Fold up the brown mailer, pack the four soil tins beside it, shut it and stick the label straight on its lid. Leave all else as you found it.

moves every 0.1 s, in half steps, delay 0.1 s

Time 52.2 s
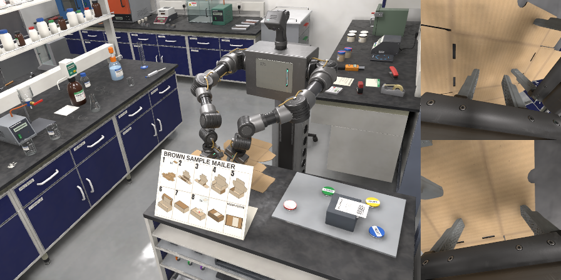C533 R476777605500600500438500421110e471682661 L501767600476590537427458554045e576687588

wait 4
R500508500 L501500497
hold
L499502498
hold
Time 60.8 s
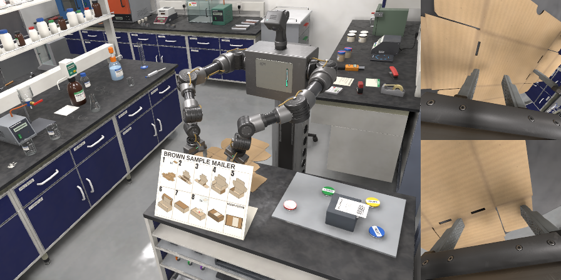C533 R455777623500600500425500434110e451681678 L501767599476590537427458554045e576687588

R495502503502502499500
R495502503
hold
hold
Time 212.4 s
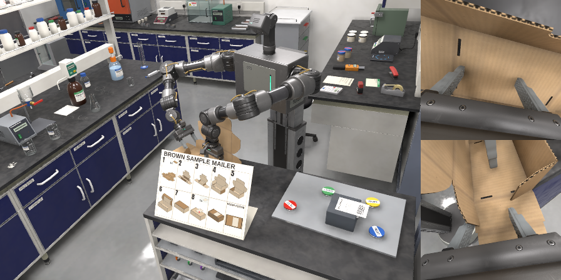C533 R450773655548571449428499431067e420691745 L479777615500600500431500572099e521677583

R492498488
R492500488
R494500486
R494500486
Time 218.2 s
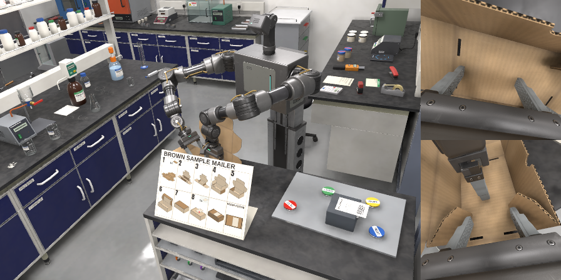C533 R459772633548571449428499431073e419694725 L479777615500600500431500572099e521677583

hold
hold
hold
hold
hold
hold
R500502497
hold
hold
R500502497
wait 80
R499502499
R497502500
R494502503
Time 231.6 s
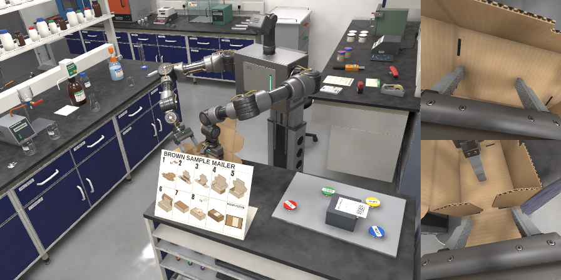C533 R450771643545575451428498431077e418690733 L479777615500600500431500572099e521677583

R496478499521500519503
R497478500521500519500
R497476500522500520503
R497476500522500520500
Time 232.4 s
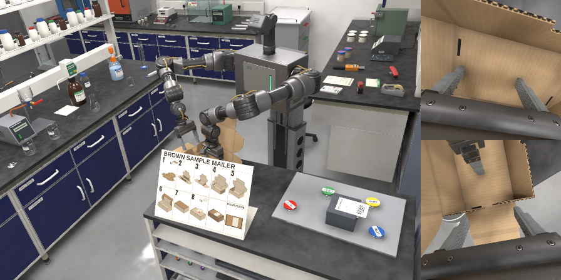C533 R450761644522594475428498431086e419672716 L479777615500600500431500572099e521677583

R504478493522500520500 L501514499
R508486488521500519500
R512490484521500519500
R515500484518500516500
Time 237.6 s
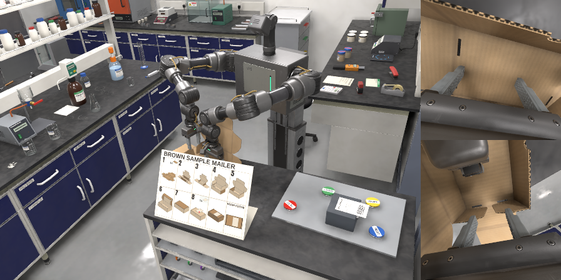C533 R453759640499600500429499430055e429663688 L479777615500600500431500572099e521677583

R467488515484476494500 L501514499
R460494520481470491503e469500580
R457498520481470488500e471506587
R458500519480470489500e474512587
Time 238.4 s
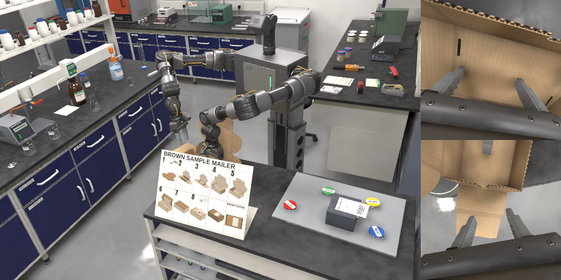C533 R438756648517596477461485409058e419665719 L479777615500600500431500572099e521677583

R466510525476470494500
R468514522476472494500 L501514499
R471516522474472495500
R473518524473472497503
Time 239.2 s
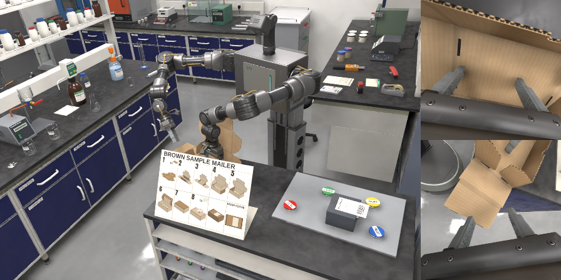C533 R427762659536581454496452413065e418676744 L479777615500600500431500572099e521677583

R481526526470476500500
R481526529470476500503
R480526528470476500500
R481528526470476500504
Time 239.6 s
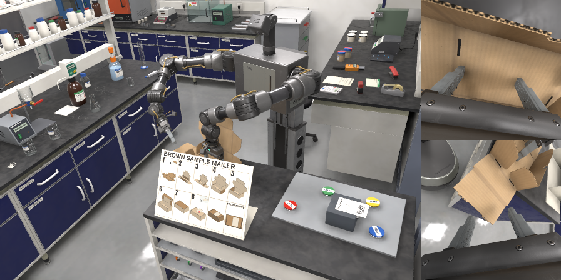C533 R423768665545570445511434425065e420682751 L479777615500600500431500572099e521677583

R484532526470478500500
R485534525469478498505
R488540522467480500500
R492548517467480500500
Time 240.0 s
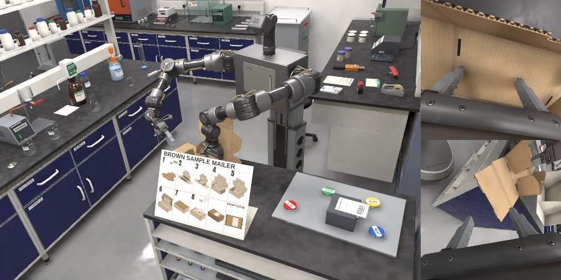C533 R420774670555557439521419445070e420689751 L479777615500600500431500572099e521677583

R499558510469484498500
R507566501470488497500
R517570491473492497500
R525562482476494497500
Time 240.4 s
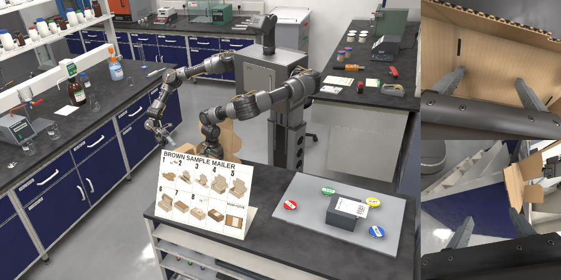C533 R420786672563542434525409466070e422704746 L479777615500600500431500572099e521677583

R531542472486496498500
R534520466
R529506469
R519504477500500500500
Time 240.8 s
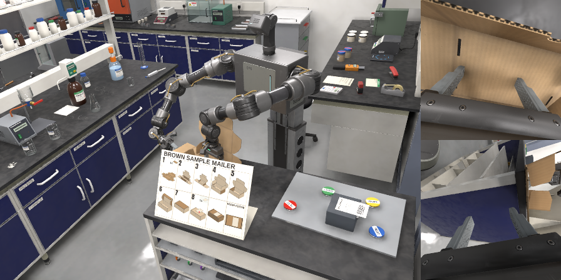C533 R427793667565535433525406475070e426715741 L479777615500600500431500572099e521677583

R508502488
hold
R499500499
hold
hold
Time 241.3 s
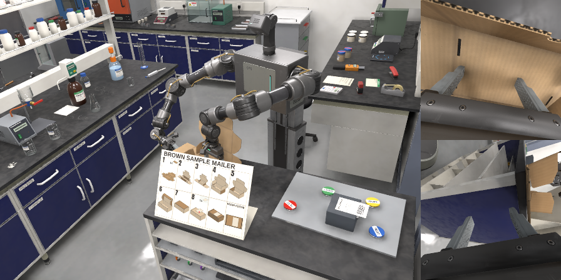C533 R429793665565535432525406476070e426716741 L479777615500600500431500572099e521677583

R499498499
R499492499
R499486499
R499482499
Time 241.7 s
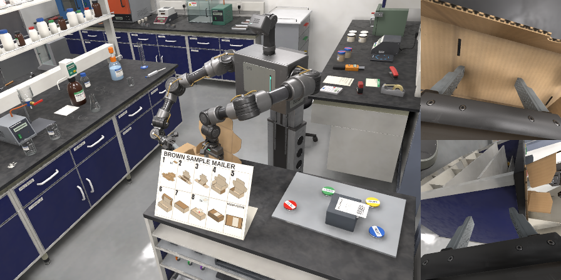C533 R429792665565535432525406475070e426715741 L479777615500600500431500572099e521677583

R499476499
R500472497
R500472497
R503472497
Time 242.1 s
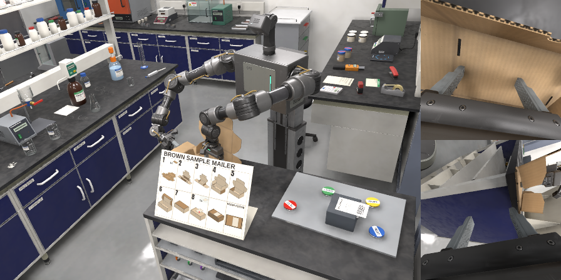C533 R429787664565535432525406475070e424711743 L479777615500600500431500572099e521677583

R503472497
R503472494
R504470493500500500500
R504472493
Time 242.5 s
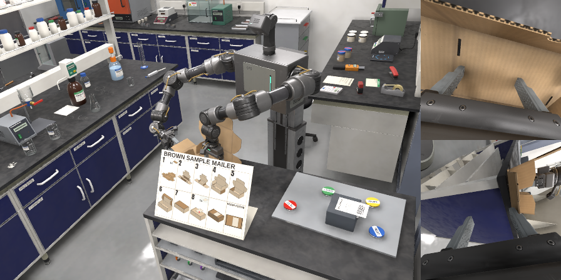C533 R430781664565535432525406475070e423707746 L479777615500600500431500572099e521677583

R505472491501500501500
R507472490501500501500
R508472488501500501500
R508474488501500501500e494474503
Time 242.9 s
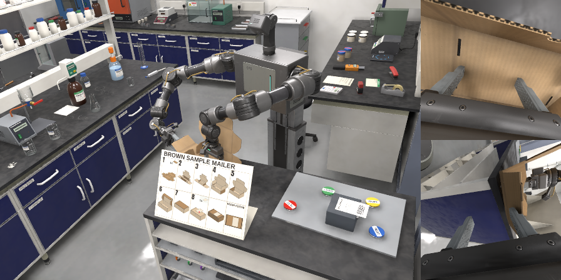C533 R431775662564537433526407474070e422702748 L479777615500600500431500572099e521677583

R509474487503500503500
R509476487
R511478488503500503500
R512478487
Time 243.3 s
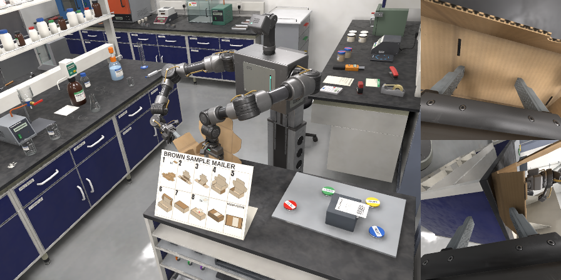C533 R433770660563539433528408473070e421697749 L479777615500600500431500572099e521677583

R514478485503500503500
R513478483
R515480484503500503500
R515482481503498503500
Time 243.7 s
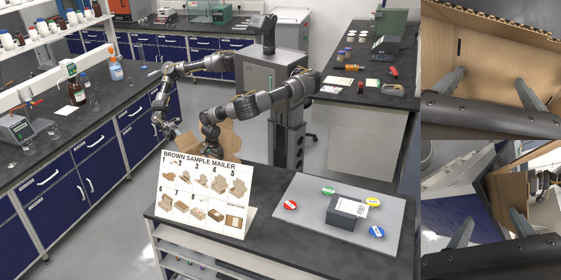C533 R436765657562541434529409471070e421694750 L479777615500600500431500572099e521677583

R515484481504498504500
R515484481504500504500
R518486481504500504500
R518488481
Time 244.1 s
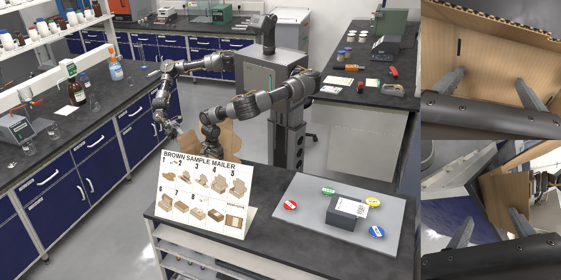C533 R439762654561545435532411468070e420691749 L479777615500600500431500572099e521677583

R519488479503500503500
R518490478504500504500
R518492478506500505500
R518494478504500504500
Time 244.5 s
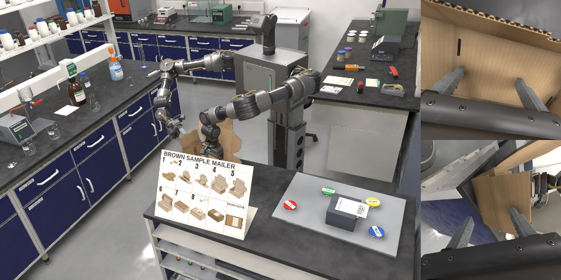C533 R443759650560549437535413465070e420689748 L479777615500600500431500572099e521677583

R519496477504500504500
R519498477504500504500
R520500478506500505500
R520500478506500505500
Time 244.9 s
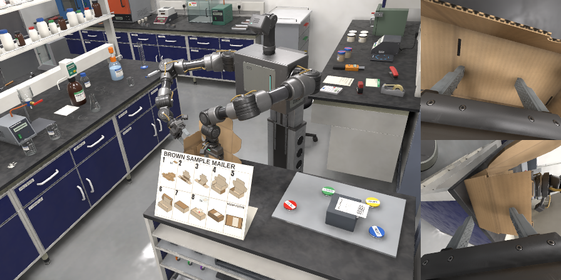C533 R447758645558553438537415463070e419688744 L479777615500600500431500572099e521677583

R520502478507500507500
R519504477507500507500
R518504478507498507500
R515504481506498505500
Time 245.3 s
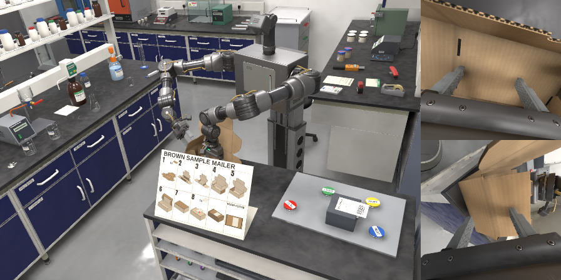C533 R452759641555559441541419458069e418686740 L479777615500600500431500572099e521677583

R511502485504500504500 L500516500
R508502488503500503500
Re498492487 L500514500
hold
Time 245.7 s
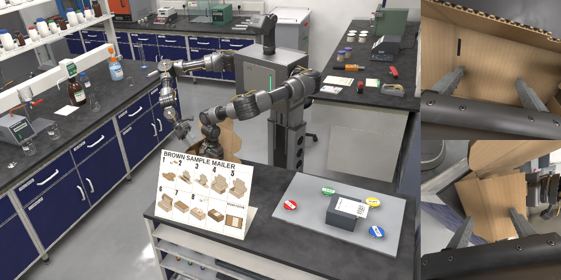C533 R454759639554562443544421456070e418685736 L479777615500600500431500572099e521677583

R500502497
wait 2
R500502497
R501504496
R503506494503500500500
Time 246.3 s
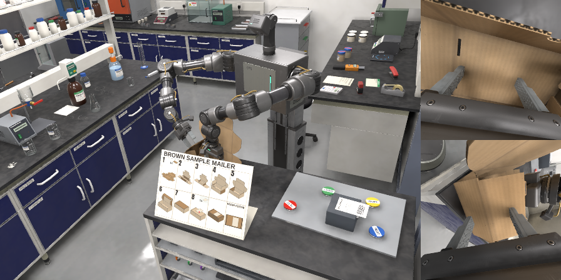C533 R454759639554562443544422456070e418685735 L479777615500600500431500572099e521677583

R503508494
R504510493503500503500
R504512493506500505500
R503514494509500508497
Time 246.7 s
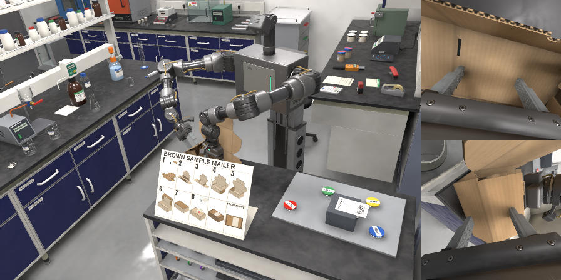C533 R455760638553564444545423455070e418685734 L479777615500600500431500572099e521677583

R501514496510500510500
R500512497510500510496
R499512499512500511500
R499512499512500511496
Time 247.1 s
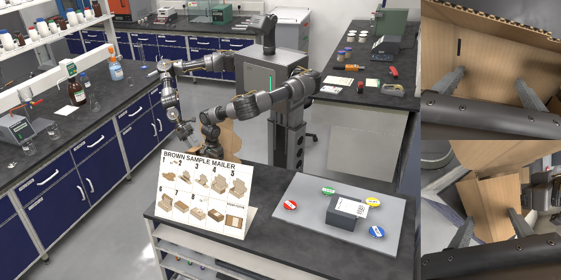C533 R455762638549570448549429450066e418683730 L479777615500600500431500572099e521677583

R500512497512500511500
R500512497510500510496
R499510499512500511500
R499510499512500511496
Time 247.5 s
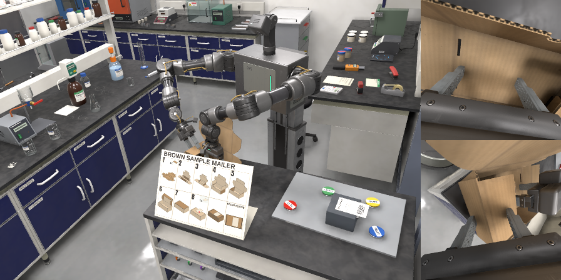C533 R455764637543577453554436445059e418680725 L479777615500600500431500572099e521677583

R499510499512500511500
R499512499512500511496
R499512499512500511500
R497510500512500511496
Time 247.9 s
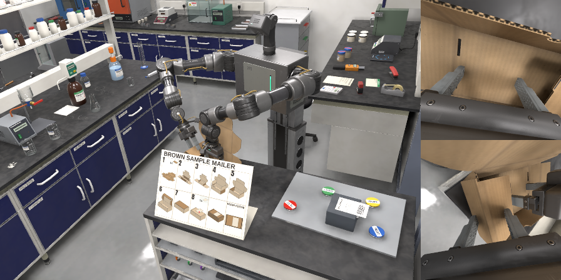C533 R455765637537583459558445440051e418678720 L479777615500600500431500572099e521677583

R499510499512500511500
R499510499512500511496
R499510499512500511500
R499508499510500510496
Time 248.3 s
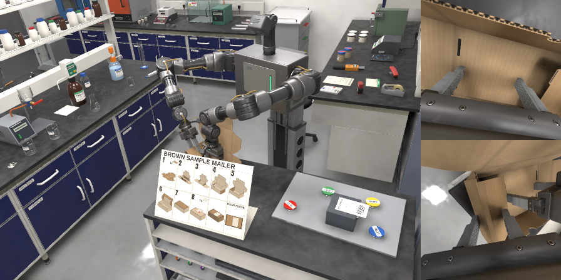C533 R455766637531589466562454436044e419675715 L479777615500600500431500572099e521677583

R499510499512500508500
R500508497512500508496
R499508499512500511500
R500508497510500510496
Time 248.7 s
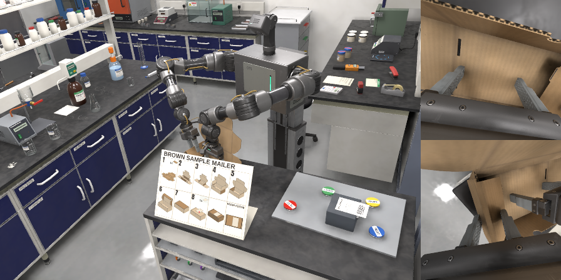C533 R455767638524593473565464433038e420672709 L479777615500600500431500572099e521677583

R499508499510500510500
R499508499510500510496
R497508500510500510500e514484464
R499508499510500510496
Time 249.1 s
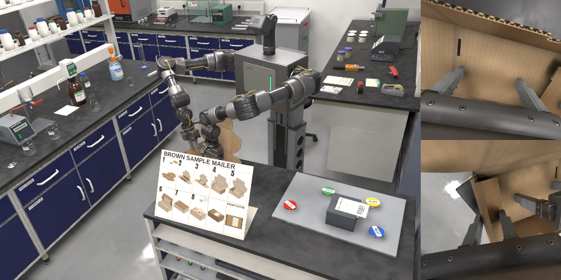C533 R455767638517596480567473430032e422670702 L479777615500600500431500572099e521677583

R497508500512500511500
R497508500510498510496
R497508500509500508500
R497508500507500507496
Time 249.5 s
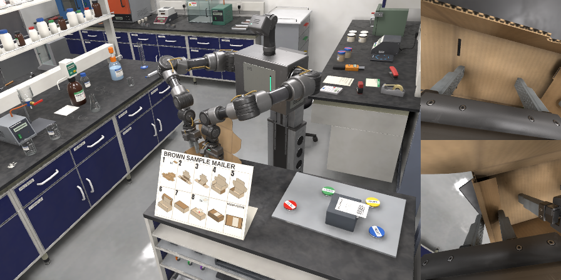C533 R454768638511599487568483429028e425666695 L479777615500600500431500572099e521677583

R497508500506500505500
R497508500503500503496
hold
R499508499501500501496
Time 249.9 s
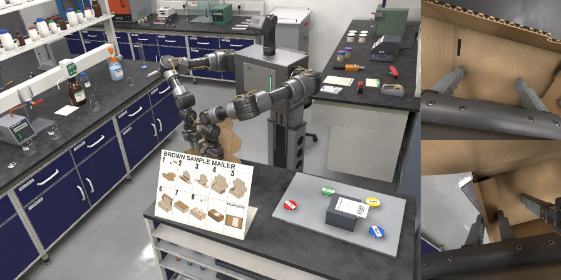C533 R454768639508599490569487428025e427666692 L479777615500600500431500572099e521677583

hold
R500508497501500499496
hold
hold
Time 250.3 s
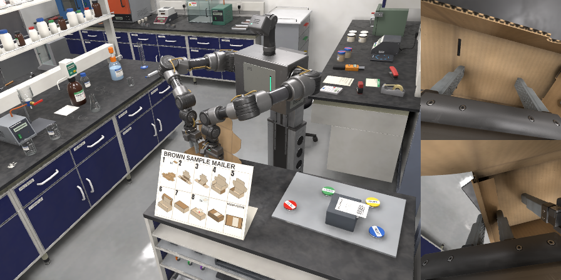C533 R454768639507599491569489428023e427665692 L479777615500600500431500572099e521677583

R500506497500498497496
hold
hold
R501506496499500499500
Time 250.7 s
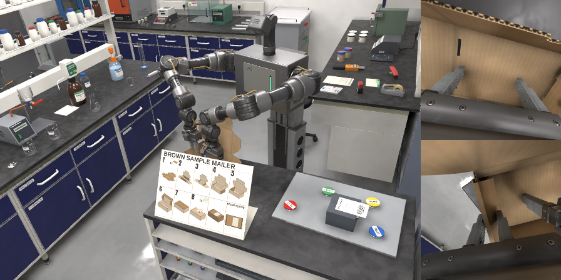C533 R454768639507599491569489428022e427665692 L479777615500600500431500572099e521677583

hold
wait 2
R501506496500498497494
R501506496501498499500
R500504497500500500493
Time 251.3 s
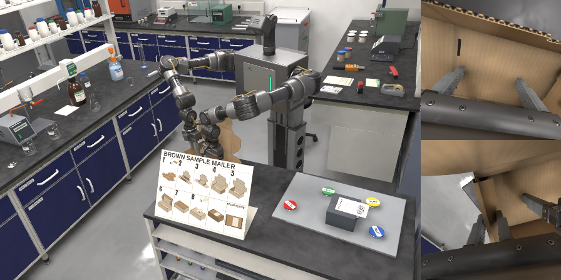C533 R454768639507599491569489428021e427665692 L479777615500600500431500572099e521677583

R501504496501500501500
R501502496501500501493
R500502497503500500500
R500502497503500500493
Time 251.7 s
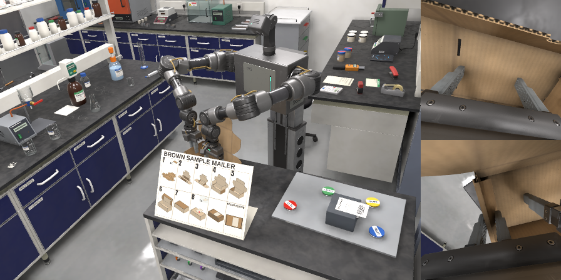C533 R453768639505600493569491428017e428665690 L479777615500600500431500572099e521677583

R500502497503498503500
R500502497503498503500
R500502497503498503500
R499502499503498503504
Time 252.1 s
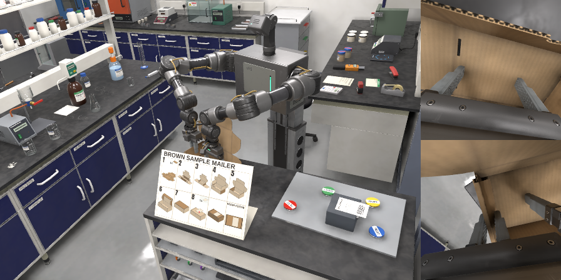C533 R453768640503600495569494428015e428665689 L479777615500600500431500572099e521677583

hold
hold
R500502497501500501504
hold
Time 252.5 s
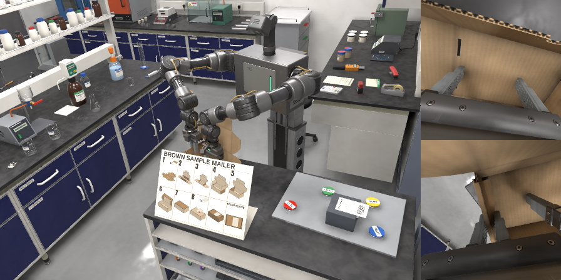C533 R453768640502600497569496428014e429664687 L479777615500600500431500572099e521677583

hold
hold
R500502497499498499504
hold
